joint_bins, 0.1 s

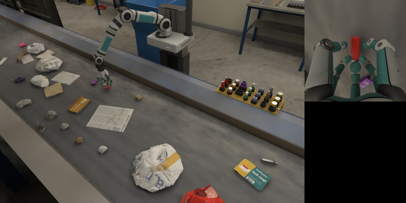R joints 22 59 82 4 40 39, 629 -216 45, 1 5 -100, 43 -90 -4, 40, tips 0 -45 147, 42 -14 146, 11 15 150, 13 -17 93, -17 -7 150. Torso joints 796. Base. Camera 1489 1169 1189, -53 -52 -66, -64 76 -8

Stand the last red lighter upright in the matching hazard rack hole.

127 130 129 127 125 135 41 128 128 128 128 128 128 128 128 128 128 128 128 128 128 128 128 128 128 128
